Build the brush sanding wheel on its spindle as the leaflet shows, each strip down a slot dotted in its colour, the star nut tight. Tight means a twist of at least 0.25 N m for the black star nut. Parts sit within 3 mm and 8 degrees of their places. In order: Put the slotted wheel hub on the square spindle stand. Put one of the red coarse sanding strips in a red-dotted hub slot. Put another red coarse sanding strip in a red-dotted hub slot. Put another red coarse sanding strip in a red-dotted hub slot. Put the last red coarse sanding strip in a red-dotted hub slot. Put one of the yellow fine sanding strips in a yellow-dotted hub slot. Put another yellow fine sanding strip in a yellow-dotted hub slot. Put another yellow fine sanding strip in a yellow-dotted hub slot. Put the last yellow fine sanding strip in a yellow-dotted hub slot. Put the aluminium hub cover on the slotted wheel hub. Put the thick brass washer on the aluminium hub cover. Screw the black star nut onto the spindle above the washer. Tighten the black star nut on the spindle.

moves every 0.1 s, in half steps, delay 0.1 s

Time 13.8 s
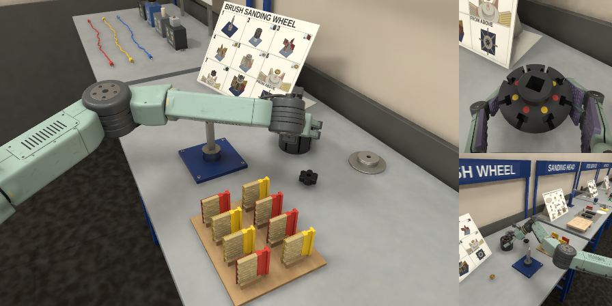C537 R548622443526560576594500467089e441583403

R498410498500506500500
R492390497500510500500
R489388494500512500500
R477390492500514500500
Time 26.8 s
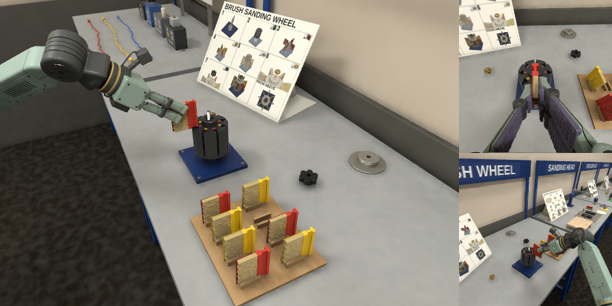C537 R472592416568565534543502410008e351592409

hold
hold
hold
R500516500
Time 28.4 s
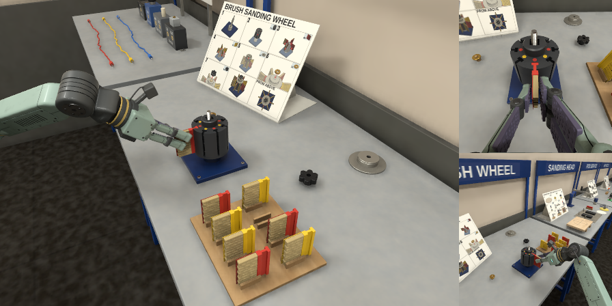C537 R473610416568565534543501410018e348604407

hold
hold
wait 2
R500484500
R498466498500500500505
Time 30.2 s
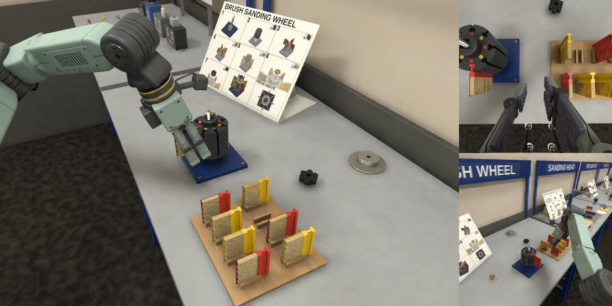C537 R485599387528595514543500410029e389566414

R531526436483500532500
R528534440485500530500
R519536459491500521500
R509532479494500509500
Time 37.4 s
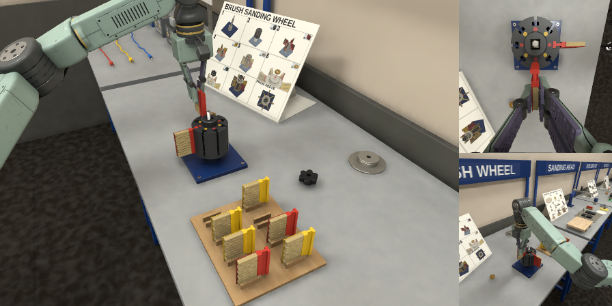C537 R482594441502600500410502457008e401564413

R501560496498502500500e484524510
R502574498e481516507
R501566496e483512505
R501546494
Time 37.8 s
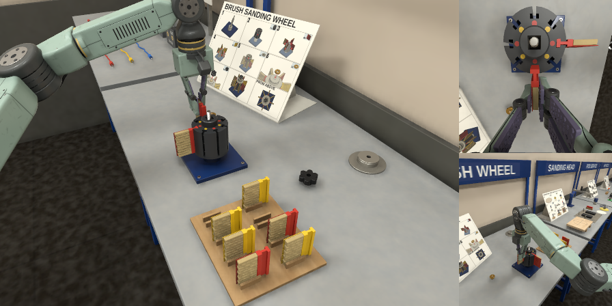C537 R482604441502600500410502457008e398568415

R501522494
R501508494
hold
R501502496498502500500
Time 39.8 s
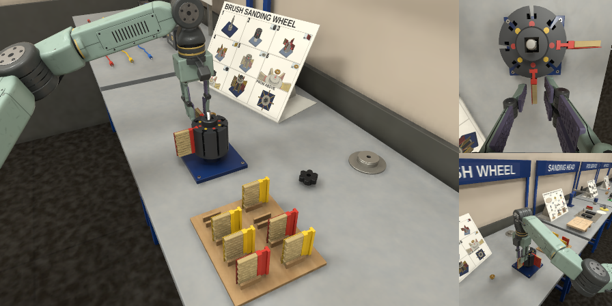C537 R482603440502600499409501459032e398566414

R526442429502530500500
R528462413500538500500
R525476411500538500507
R523486407500540502500
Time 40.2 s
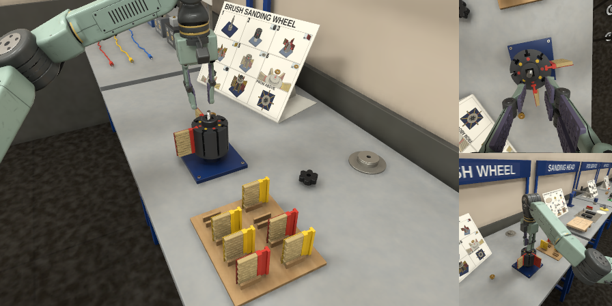C537 R487590427502600500403502477031e402559411

R524494405500540502500
R526500405498540502500
R523504409498538500500
R522508412500538500500
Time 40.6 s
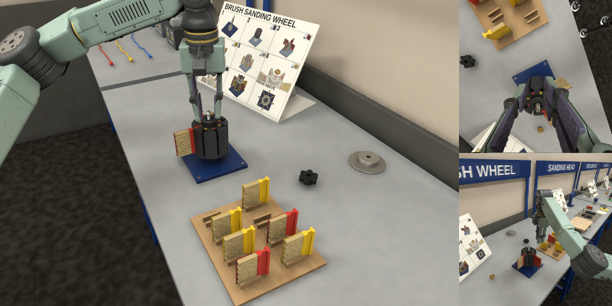C537 R492588407501600500400501506028e407558410

R523510409500540500500
R525506407500540500500
R524502405498538500500
R519502408498538502500
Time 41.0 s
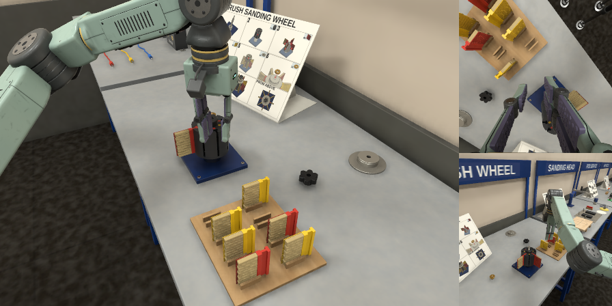C537 R497589388501600500406501534028e414559409

R518506412500538502500
R521510410500540500500
R523512410500538500500
R523516410498538500500
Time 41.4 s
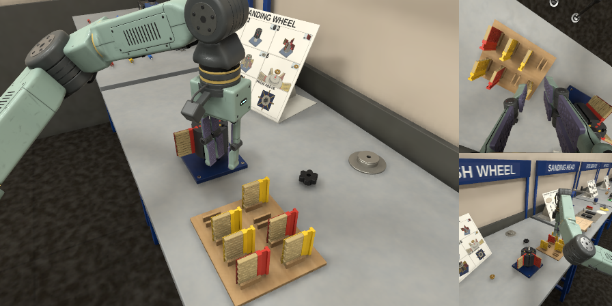C537 R501590369500600500419500559028e424559405

R523522410498540500500e553502474
R524528415500540500500e553508474
R526534417500538500500e557514471
R525550423500534500500
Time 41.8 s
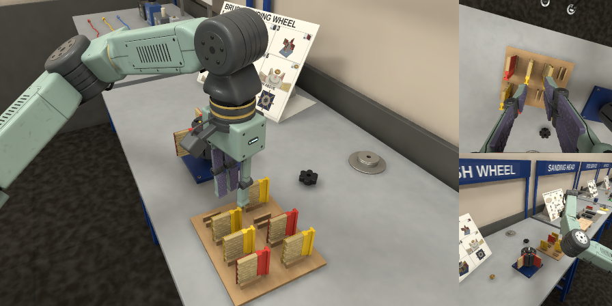C537 R506595350500600500439500579028e435560400

R519562432500528500500
R511556457498518500500
R503542480
R499524494
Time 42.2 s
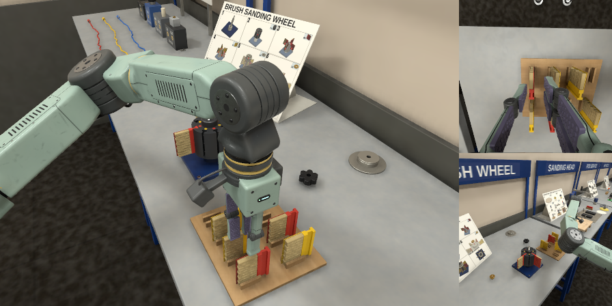C537 R510606336500600500456500590028e445565396

hold
R500500500
hold
hold
R500508500
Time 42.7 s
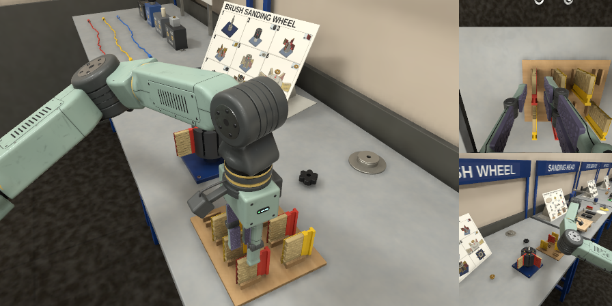C537 R510609336500600500457500590028e445567396

R502520498
R503536496
R503546496
R500542498
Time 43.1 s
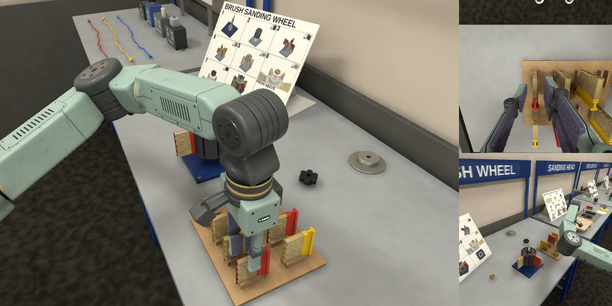C537 R510614335500600500457500590028e446569397

R500526500500498500500
R500512502
hold
hold
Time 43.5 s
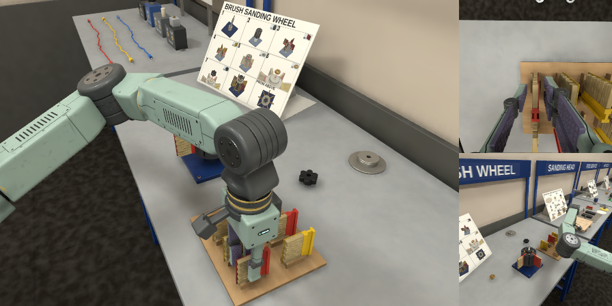C537 R510619335500600500456500590028e446572397

R500500500500500500472
hold
hold
hold
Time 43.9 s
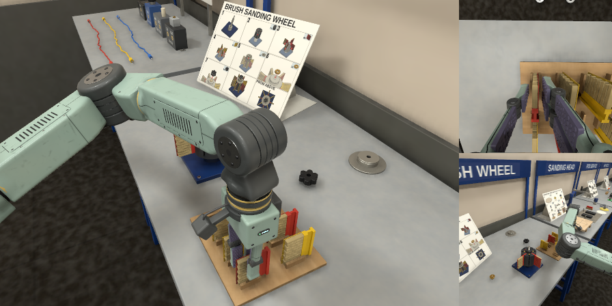C537 R510619335500600500456500590018e446572397

hold
hold
hold
hold
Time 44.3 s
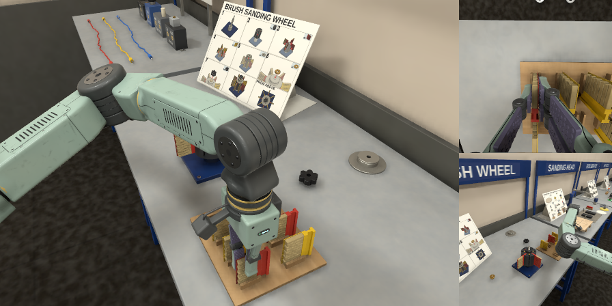C537 R510619335500600500456500590009e446572397

hold
hold
R502484500
R502464500
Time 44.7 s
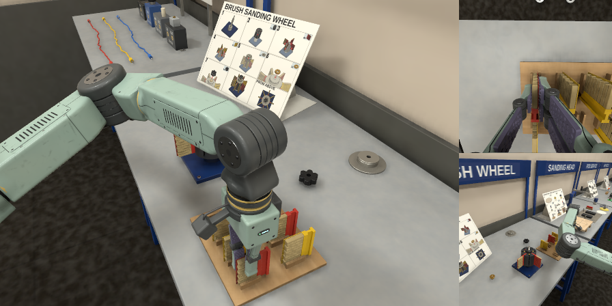C537 R510619335500600500456500590008e446572397

R498432498
R496408499500498500500
R496402524502486500500
R498410552502470500500
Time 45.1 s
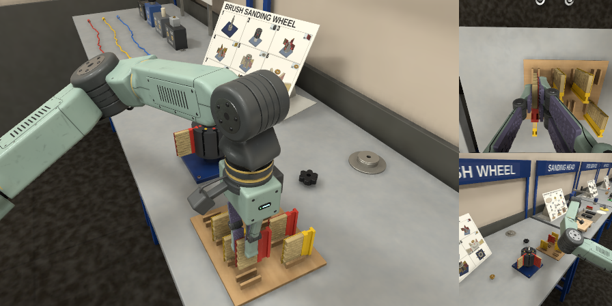C537 R510604335500600500455500589008e445566395

R499438571500448500500
R498464577500434500500
R500480577500426500500
R498484577500424500500
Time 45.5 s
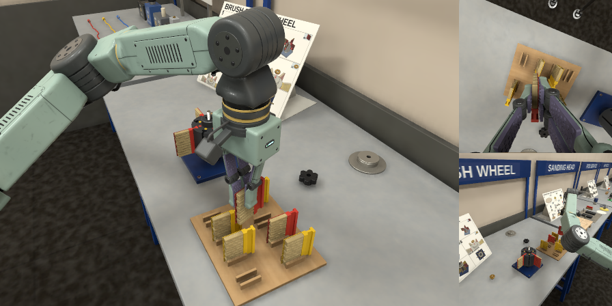C537 R509592350500600500424500565008e438558397

R498490577500424500500
R500496575500426500500
R500498575502424500500
R500496575502424500500
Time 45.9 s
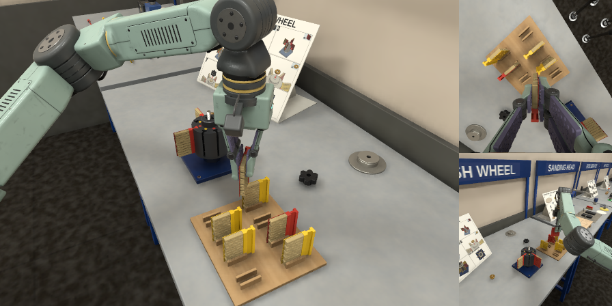C537 R509590366500600499401500516008e430555400

R498494575500424500500e469478503
R498494575500424500500
R498494575502424500500e481498507
R498498573502424500500e490514513
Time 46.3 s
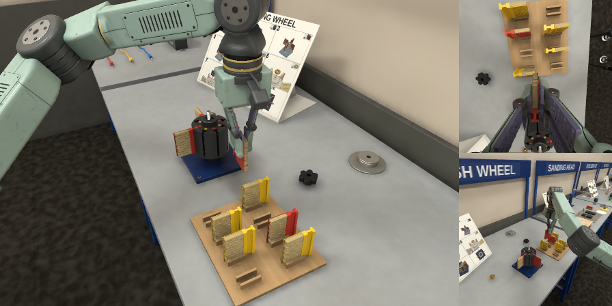C537 R509589382500600500408500461008e424551401

R496498572500424498500
R496496574500424498500
R496494574502426500500
R498496575502424500500
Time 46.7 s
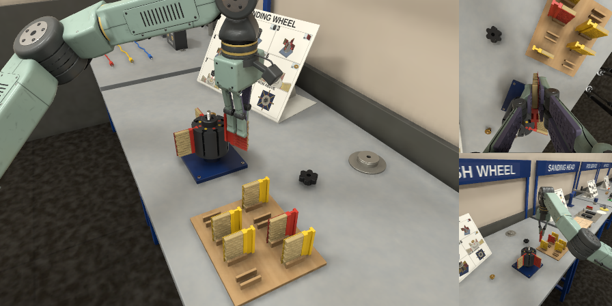C537 R508589397500600500442500419008e421552403

R498496575500424500500
R496492574500426500500
R494492572502426500500
R494494572502426500500
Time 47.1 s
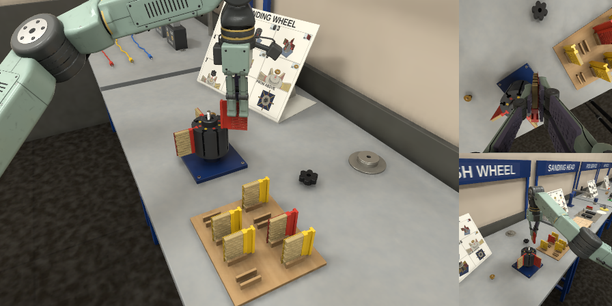C537 R508587413500600499493499400008e421551402

R499498579502428498500
R503502580502438498500
R504514563502458500500
R502522539500482500500
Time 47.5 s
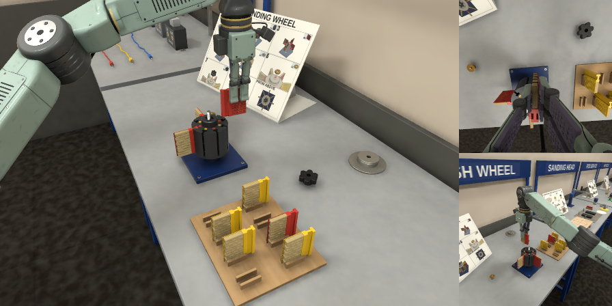C537 R507587429500600500540500408008e424551401

R501518516502496500500
hold
hold
hold
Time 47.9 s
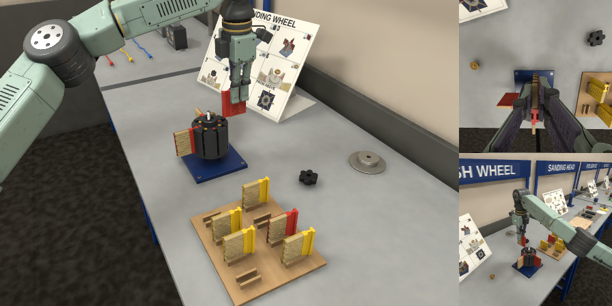C537 R508590432500600501544501410008e426553401

R496502501498500500500
R491506503
R491508505498498500500
R493510505
